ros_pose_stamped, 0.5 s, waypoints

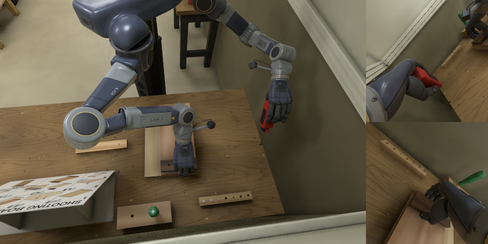R 398 -332 58, 0 -2 -100, 67 -75 2, 38, tips 14 20 124, 21 73 125, 4 73 125, -12 73 122, -28 69 109. L 560 -21 186, 30 -35 -89, -34 83 -44, 33, tips 28 -23 124, 22 -73 126, 3 -68 125, -13 -63 121, -27 -85 110. Base. Camera 490 -516 819, -26 38 -89, 80 59 2
right_pose: {position: {x: 0.3983, y: -0.3320, z: 0.0577}, orientation: {x: 0.934, y: 0.356, z: -0.003, w: 0.012}}
right_gripper: {position: 0.0382}
right_thumb: {thumb_x: 0.0145, thumb_y: 0.0195, thumb_z: 0.1241}
right_index: {index_x: 0.0213, index_y: 0.0726, index_z: 0.1251}
right_middle: {middle_x: 0.0041, middle_y: 0.0729, middle_z: 0.1254}
right_ring: {ring_x: -0.0125, ring_y: 0.0729, ring_z: 0.1220}
right_little: {little_x: -0.0276, little_y: 0.0693, little_z: 0.1093}
left_pose: {position: {x: 0.5601, y: -0.0207, z: 0.1856}, orientation: {x: -0.205, y: 0.950, z: -0.208, w: 0.111}}
left_gripper: {position: 0.0329}
left_thumb: {thumb_x: 0.0282, thumb_y: -0.0225, thumb_z: 0.1239}
left_index: {index_x: 0.0216, index_y: -0.0725, index_z: 0.1258}
left_middle: {middle_x: 0.0033, middle_y: -0.0683, middle_z: 0.1248}
left_ring: {ring_x: -0.0125, ring_y: -0.0628, ring_z: 0.1214}
left_little: {little_x: -0.0274, little_y: -0.0848, little_z: 0.1098}
base: {forward: 0.0000, left: 0.0000, turn_left: 0.000}

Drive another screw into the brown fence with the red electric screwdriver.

right_pose: {position: {x: 0.3974, y: -0.3317, z: 0.0520}, orientation: {x: 0.933, y: 0.360, z: -0.005, w: 0.009}}
right_gripper: {position: 0.0238}
right_thumb: {thumb_x: 0.0185, thumb_y: 0.0555, thumb_z: 0.1120}
right_index: {index_x: 0.0202, index_y: 0.0536, index_z: 0.1201}
right_middle: {middle_x: 0.0046, middle_y: 0.0619, middle_z: 0.1219}
right_ring: {ring_x: -0.0118, ring_y: 0.0680, ring_z: 0.1205}
right_little: {little_x: -0.0275, little_y: 0.0692, little_z: 0.1093}
left_pose: {position: {x: 0.5610, y: -0.0213, z: 0.1864}, orientation: {x: -0.205, y: 0.950, z: -0.208, w: 0.111}}
left_gripper: {position: 0.0179}
left_thumb: {thumb_x: 0.0245, thumb_y: -0.0654, thumb_z: 0.1050}
left_index: {index_x: 0.0206, index_y: -0.0445, index_z: 0.1158}
left_middle: {middle_x: 0.0039, middle_y: -0.0569, middle_z: 0.1208}
left_ring: {ring_x: -0.0125, ring_y: -0.0608, ring_z: 0.1204}
left_little: {little_x: -0.0273, little_y: -0.0848, little_z: 0.1098}
base: {forward: 0.0000, left: 0.0001, turn_left: 0.001}
